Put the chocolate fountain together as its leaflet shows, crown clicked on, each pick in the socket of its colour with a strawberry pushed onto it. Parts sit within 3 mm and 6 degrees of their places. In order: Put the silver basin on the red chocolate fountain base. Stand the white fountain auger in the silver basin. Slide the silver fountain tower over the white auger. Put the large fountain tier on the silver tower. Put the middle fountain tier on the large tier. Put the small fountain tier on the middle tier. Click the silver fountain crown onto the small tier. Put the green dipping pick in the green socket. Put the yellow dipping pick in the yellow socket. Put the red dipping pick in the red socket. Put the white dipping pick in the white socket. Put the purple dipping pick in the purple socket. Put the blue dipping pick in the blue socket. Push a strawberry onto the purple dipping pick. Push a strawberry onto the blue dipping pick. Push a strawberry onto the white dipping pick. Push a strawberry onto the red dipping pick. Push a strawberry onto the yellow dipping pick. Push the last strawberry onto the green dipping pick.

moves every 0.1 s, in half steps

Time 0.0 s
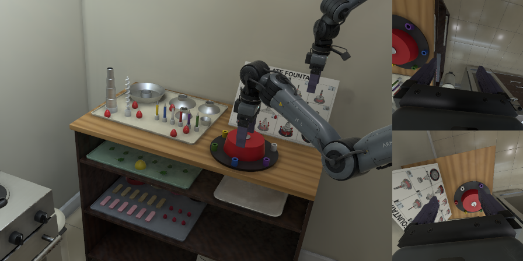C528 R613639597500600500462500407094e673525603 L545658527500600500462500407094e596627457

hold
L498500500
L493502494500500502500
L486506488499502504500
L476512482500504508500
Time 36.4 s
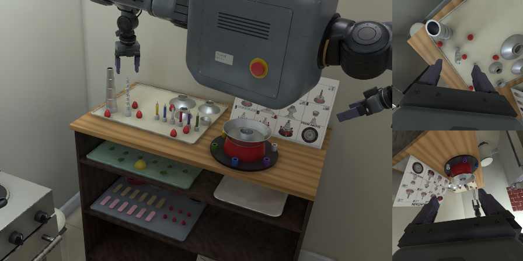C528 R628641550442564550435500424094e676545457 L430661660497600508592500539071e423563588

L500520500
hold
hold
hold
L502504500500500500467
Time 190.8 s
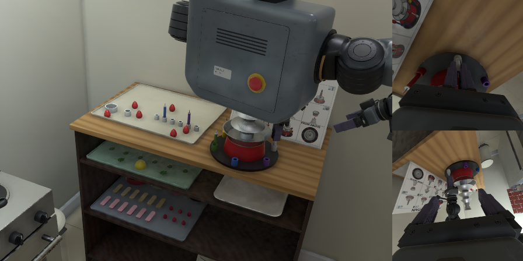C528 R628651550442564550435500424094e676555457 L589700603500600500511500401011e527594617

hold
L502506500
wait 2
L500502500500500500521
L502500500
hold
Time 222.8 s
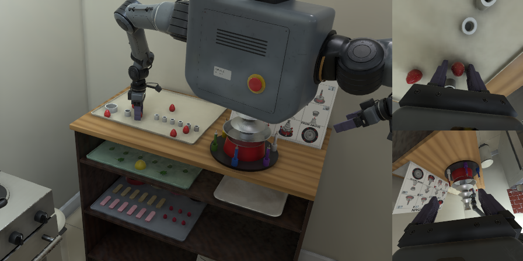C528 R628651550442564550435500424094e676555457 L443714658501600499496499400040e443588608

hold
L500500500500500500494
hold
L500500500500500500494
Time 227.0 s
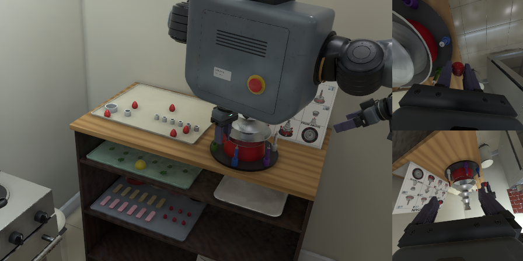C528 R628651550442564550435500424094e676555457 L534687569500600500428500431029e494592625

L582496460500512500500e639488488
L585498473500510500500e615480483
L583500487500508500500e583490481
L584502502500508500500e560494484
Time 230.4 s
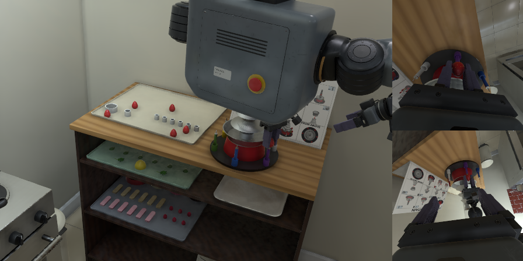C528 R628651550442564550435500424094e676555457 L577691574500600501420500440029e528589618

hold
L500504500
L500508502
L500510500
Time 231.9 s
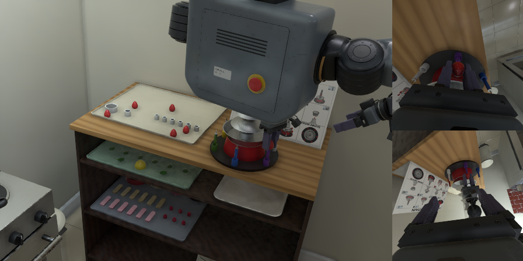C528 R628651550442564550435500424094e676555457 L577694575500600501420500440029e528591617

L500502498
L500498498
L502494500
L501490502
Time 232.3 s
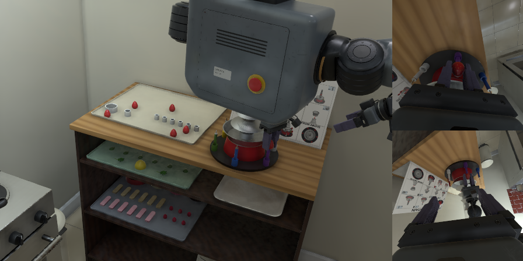C528 R628651550442564550435500424094e676555457 L577693575500600501420500440029e528591617

L501490502
L501490502
hold
hold
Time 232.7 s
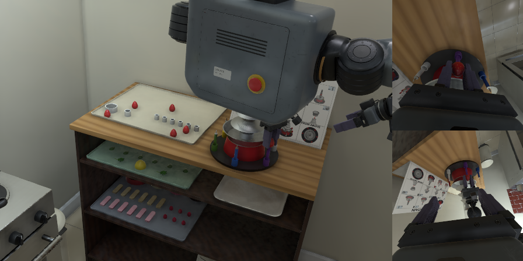C528 R628651550442564550435500424094e676555457 L577691575500600500420500440029e528589618

hold
L502506500
L502512500
L500512500
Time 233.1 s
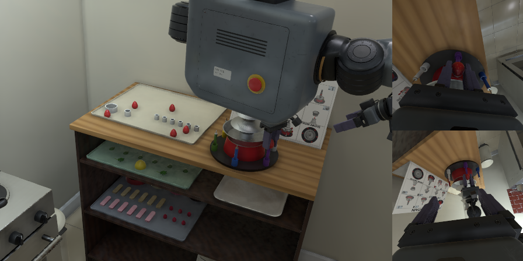C528 R628651550442564550435500424094e676555457 L577693575500600500420500440029e528590618

L500510500
L500508500
L500506500
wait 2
L500504500500500500523
L500502500
hold
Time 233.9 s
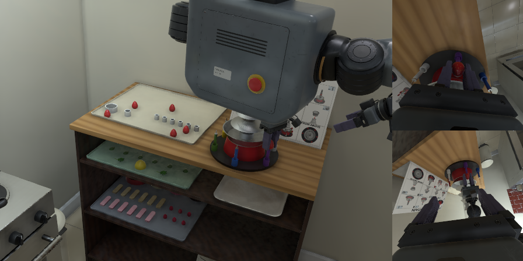C528 R628651550442564550435500424094e676555457 L577694575500600500420500440029e528591617

hold
hold
hold
hold
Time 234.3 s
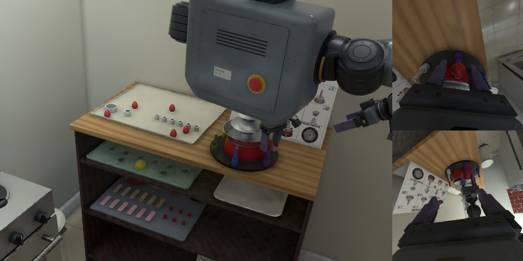C528 R628651550442564550435500424094e676555457 L577694575500600501420500440052e528591617

hold
L498488500
L497472497
L495458497
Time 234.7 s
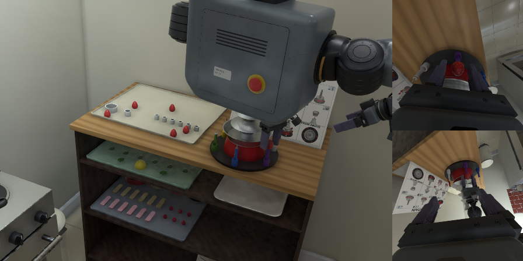C528 R628651550442564550435500424094e676555457 L577691575500600501420500440052e528589618

L491452487
L474468463
L454488442e511486498
L435502447498498500500e504482501
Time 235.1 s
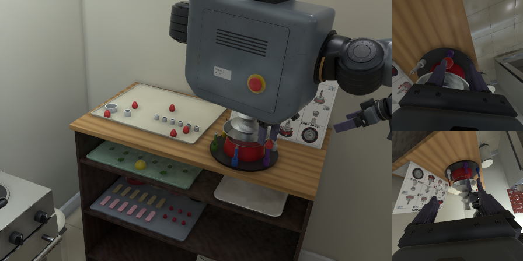C528 R628651550442564550435500424094e676555457 L571684567500600500420500440052e528585618

L423508469500494500500e483492510
L413508485500492500500
L413506493500490500500
L414506508500488502500
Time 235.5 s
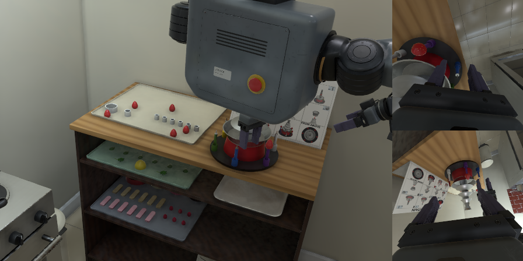C528 R628651550442564550435500424094e676555457 L553685563501600501424501435052e521585621

L417504521500486502500e408512523
L418500534500486500500
L418500542500484500500
L419502546500484500500
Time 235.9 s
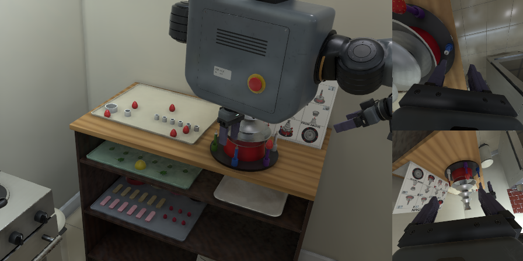C528 R628651550442564550435500424094e676555457 L535686570500600500431501427052e497586626

L421504545500484500500
L429504549500484500500e346500475
L433502558500482500500e345502458
L434498568500482500500
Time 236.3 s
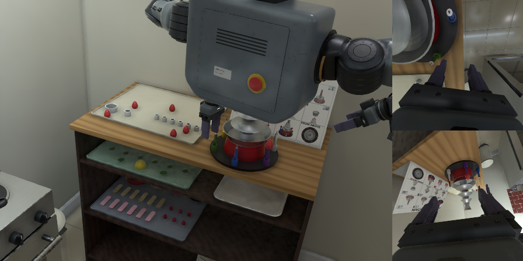C528 R628651550442564550435501424094e676555457 L519686581500600500441500419052e464585620

L439494572500482500500
L443498573500480500500
L444506571500480500500
L444504571500482500500
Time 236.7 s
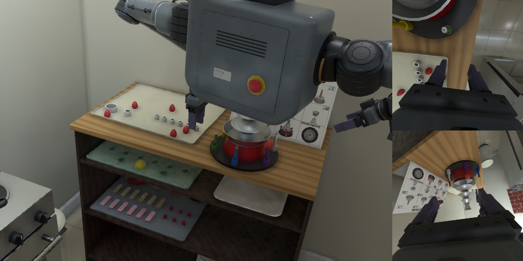C528 R628651550442564550435500424094e676556456 L506686597501600500454500411052e441581608

L444500571502482500500
L444500571502480500500
L444500571500480500500
L442498570500482500500
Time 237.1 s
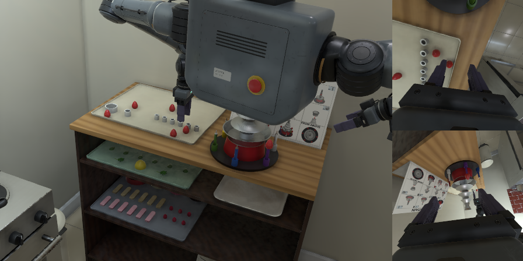C528 R628651550442564550435500424094e676556456 L495686610501600500466500406052e431579599

L440496568500482502500
L443494566500484502500
L444496569502486500500
L444500569502486500500
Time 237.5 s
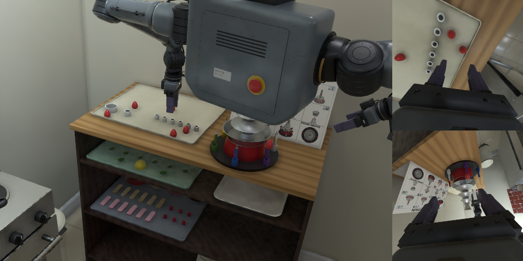C528 R628651550442564550435500424094e676556456 L480685628500600500479500402052e427578594

L443504566500488500500
L444504569500488500500
L444506569500488500500
L444504569502488500500
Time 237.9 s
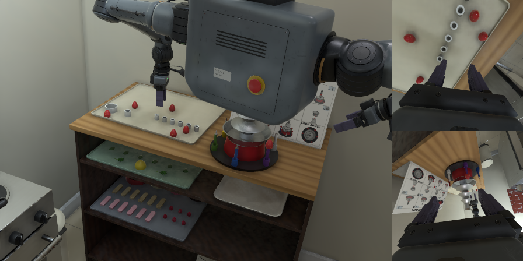C528 R628651550442564550435500424094e676556456 L468686643501600500489500401052e428578595

L444500569502488500500
L443498566500488500500
L443498564500486500500e523496526
L442500568501486502500e529498532
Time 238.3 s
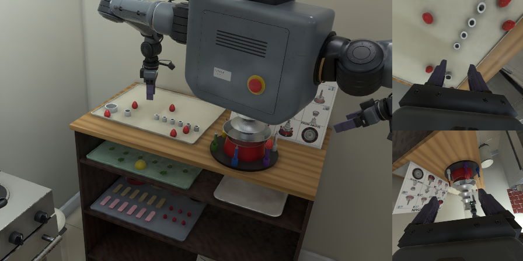C528 R628651550442564550435500424094e676555457 L455686657501600500498500400052e431578599

L443504573501488502500e538504538
L444504571500488500500e545510542
L445502567500488500500
L449500560502490500500
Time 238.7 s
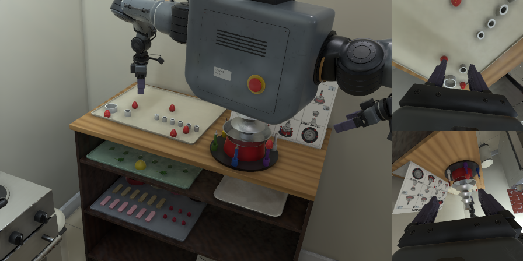C528 R628651550442564550435500424094e676555457 L444687671501600500507499400052e442580608

L456500547502492500500
L467500533500492502500
L477500525
L488500514502498500500
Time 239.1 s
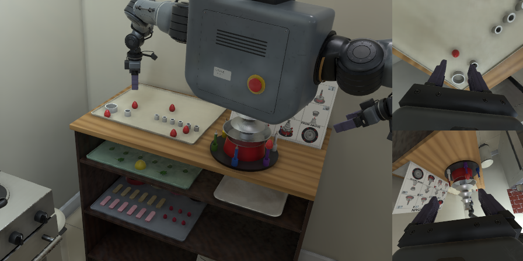C528 R628651550442564550435500424094e676555457 L436687681501600499513499401052e452584615

hold
hold
hold
hold
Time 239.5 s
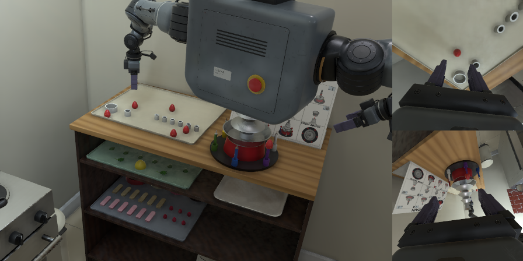C528 R628651550442564550435500424094e676555457 L435687681501600500513500401052e452584615

hold
R500504500 L500504500
R500516500e500518500 L500516500e503516503
R500534500e501532502 L500534500e505532503
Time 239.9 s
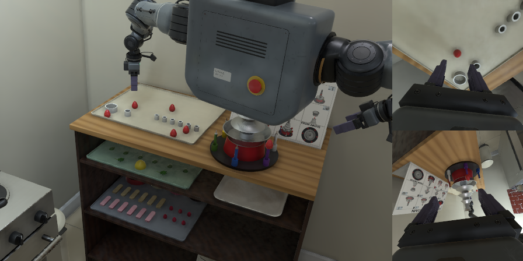C528 R628652550442564550435500424094e676557457 L435688682500600500513500401052e452586615

R500542500e501536504 L500542500e505540503
R500540500e501536504 L500540502e503538503
R500536500e500534500 L500536502e500534500
R500534500e500536500 L498534500e498536501
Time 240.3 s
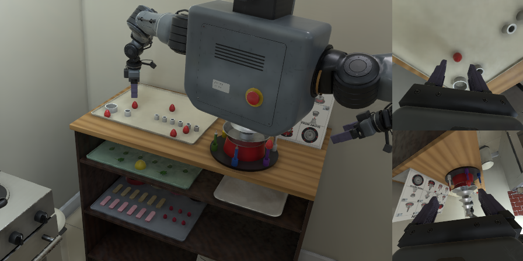C528 R628662550442564550435500424094e677565458 L435698682500600500513500401052e453594615

R500532500e499534498 L499532498e498534500
R500532500e499532498 L500530500e500530500
R500526500e497530495 L502524500e498526500
Re498520491 L500512500e494516499
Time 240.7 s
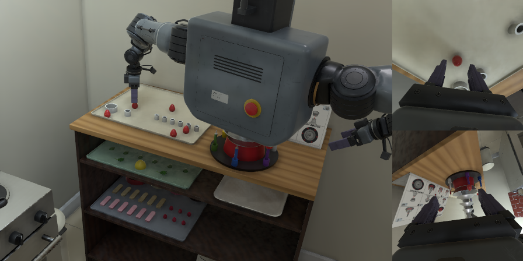C528 R628668550442564550435500424094e677572457 L435704682500600500513500401052e452601615

Le494504499
hold
hold
hold
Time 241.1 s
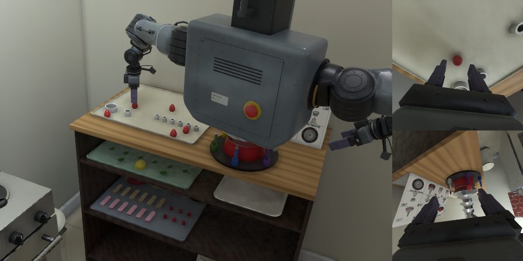C528 R628668550442564550435500424094e676573456 L435704682500600500513500401052e452601615

L500506500
L502510500
L504516501
L501520502
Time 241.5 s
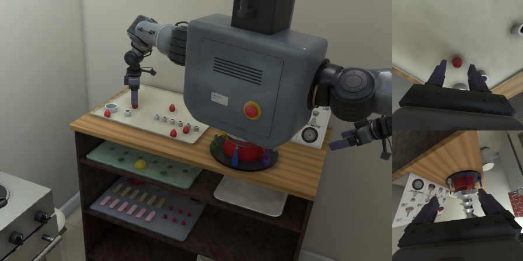C528 R628668550442564550435500424094e676573456 L435707682501600500513500401052e453603615

L500526502
L502530500
L502528499
L500522500
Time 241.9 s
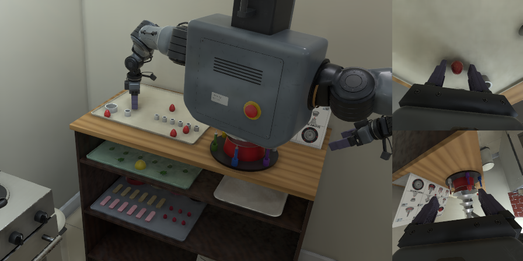C528 R628668550442564550435500424094e676573456 L435713682501600500513500401052e456607616

L500516500
L500510500
L498506500
hold
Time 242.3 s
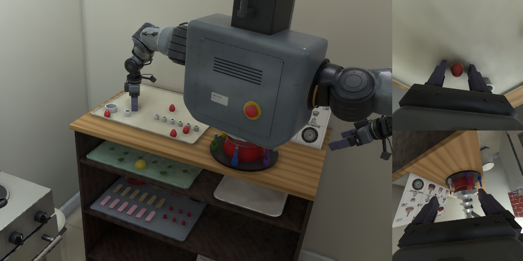C528 R628668550442564550435500424094e676573456 L435715682501600500513500401052e457610616

hold
L500500502500500500494
L499500504
L499500504500500500494
hold
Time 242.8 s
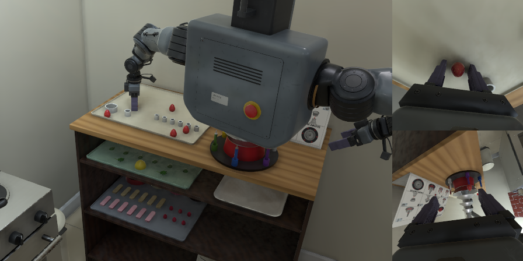C528 R628668550442564550435500424094e676573456 L435715682501600500513500401052e459611616

L500500500
L500500500500500500494
hold
L500500500500500500494
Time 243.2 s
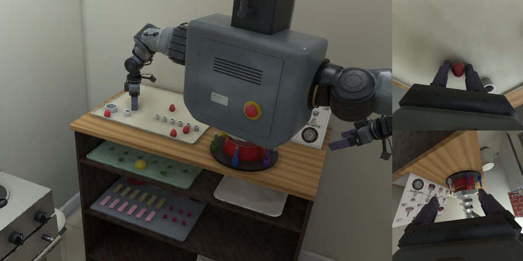C528 R628668550442564550435500424094e676573456 L435715682501600500513500401040e459611616

hold
L500500500500500500494
hold
L500500500500500500494
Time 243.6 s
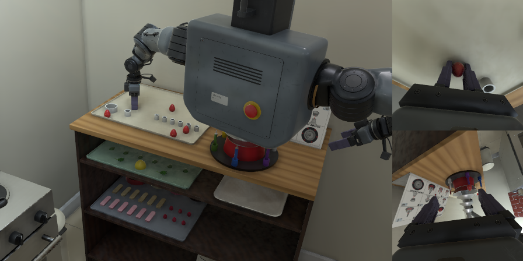C528 R628668550442564550435500424094e676573456 L435715682501600500513500401029e459611616

hold
L500500500500500500494
hold
R500498500 L500498500
R500486500e500484502 L500486500e498484500
R500468500e500466502 L500468500e498468500
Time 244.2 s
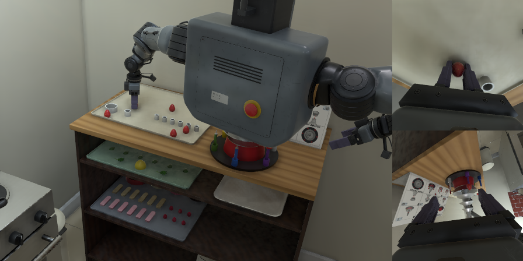C528 R628666550442564550435500424094e676572456 L435712682500600500513500401029e458609616

R500454502e498456500 L502454500e498456500
R500450500e499454496 L500450500e496450499
R500450500e499454496 L500450500e496448501
R500456500e499458498 L500456500e498454500
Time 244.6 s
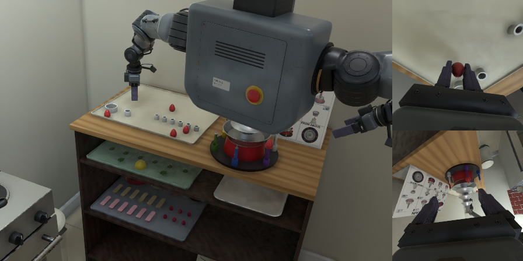C528 R628655550442564550435500424094e676562456 L435701682501600500513500401029e457598616

R500464500e500462502 L500464500e502464500
R500476500e502466509 L500476498e508476500
hold
hold
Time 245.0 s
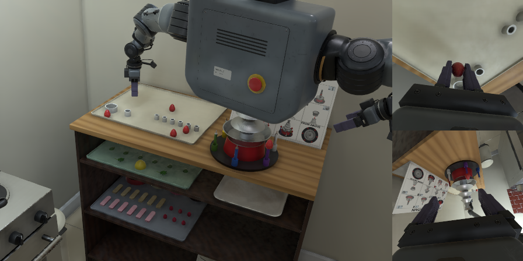C528 R628651550442564550435500424094e676555457 L435697682500600500513500401029e458593616

hold
hold
R500498500 L500498502
L503496497
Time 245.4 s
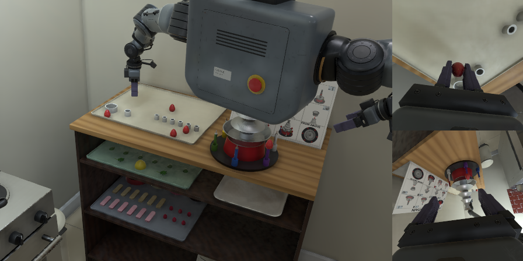C528 R628651550442564550435500424094e676555457 L435697682501600500513500401029e458593616

L509492488
L517486480500502500500
L526478469
L537474459500504500500
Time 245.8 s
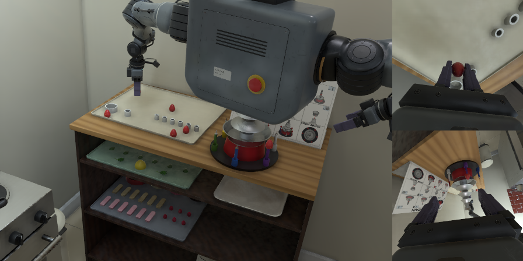C528 R628651550442564550435500424094e676555456 L439694678500600500512500401029e449586613

L548472448500508500500
L552476437498512500500
L553486433498516500500
L553494433498518500500
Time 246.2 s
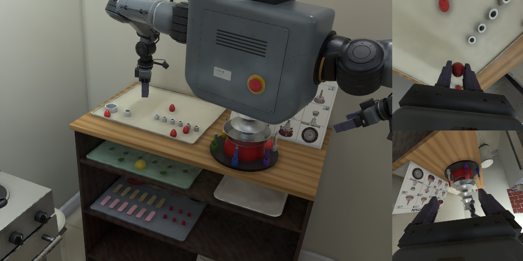C528 R628651550442564550435500424094e676555456 L451689663500600501502501400029e436579604

L553496433498518500500
L554496431500520500500
L554498431500520500500
L552500430498520500500
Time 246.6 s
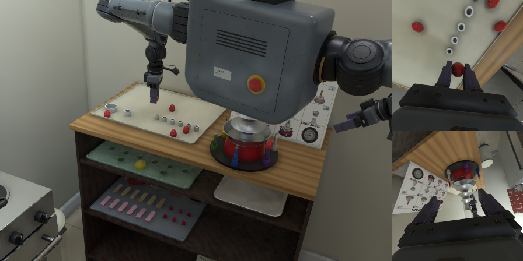C528 R628651550442564550435500424094e676555457 L463689648499600501487501401029e430578597

L553498435499520498500
L552496437500518498500
L555494435500518500500
L555494433498520500500
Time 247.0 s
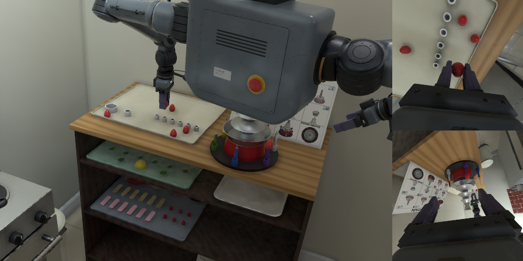C528 R628651550442564550435500424094e676555457 L475687633500600501472501404029e427577594

L555498433498520500500
L553502433500518500500
L553500433500518500500
L551496434500520500500
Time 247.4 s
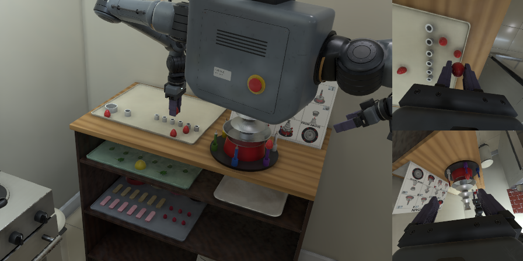C528 R628651550442564550435500424094e676555457 L487687619500600501459501409029e428578595

L549494432498522500500
L550494430498524500500
L551496434500526500500e529506532
L550500440500530500500e540504540
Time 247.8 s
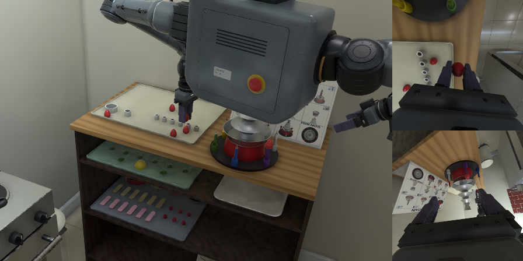C528 R628651550442564550435500424094e676555457 L498686604500600500442500418029e433579600

L548500446500532500500e543508541
L546500447500532500500e548514540
L543500442498532500500e553516537
L542500444498532500500
